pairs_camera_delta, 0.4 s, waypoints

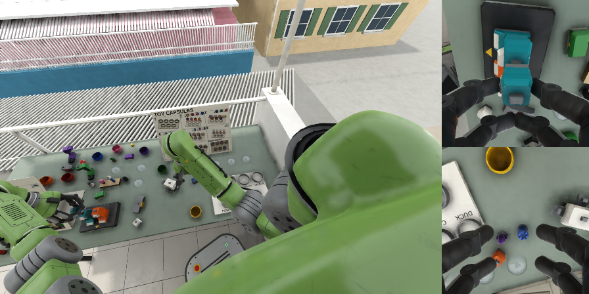R -138 135 717, 0 58 82, -99 -10 7, 40, tips 19 -28 146, 18 28 146, -18 28 146, -18 -28 146. L -596 262 670, 28 49 83, -25 -80 55, 23, tips 18 19 146, 18 -20 146, -18 -5 142, -18 5 142. Base. Camera 849, 0 -58 -82

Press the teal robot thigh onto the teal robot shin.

R: position x=+0 y=+0 z=+0 rotation rx=+0.0 ry=-0.1 rz=+0.0 grip=+1 thumb thumb_x=+0 thumb_y=+0 thumb_z=+0 index index_x=+0 index_y=+0 index_z=+0 middle middle_x=+0 middle_y=+0 middle_z=+0 ring ring_x=+0 ring_y=+0 ring_z=+0 | L: position x=-1 y=+5 z=+2 rotation rx=+0.0 ry=+1.7 rz=+3.0 grip=-15 thumb thumb_x=+0 thumb_y=-29 thumb_z=-14 index index_x=+0 index_y=+39 index_z=-21 middle middle_x=+0 middle_y=+23 middle_z=-14 ring ring_x=+0 ring_y=-23 ring_z=-14 | base forward=+0 left=+0 turn_left=+0.0
